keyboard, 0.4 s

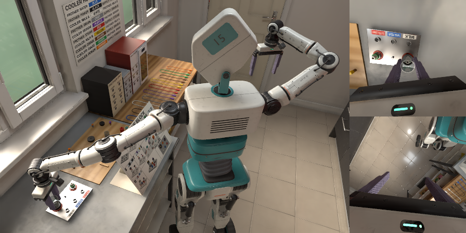R 518 739 1267, 0 100 0, -98 0 -19, 128. L -529 1101 650, 0 100 0, -12 0 -99, 41. Base. Camera 1156, 2 65 76, 100 -3 0

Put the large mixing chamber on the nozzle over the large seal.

L> e44 x10
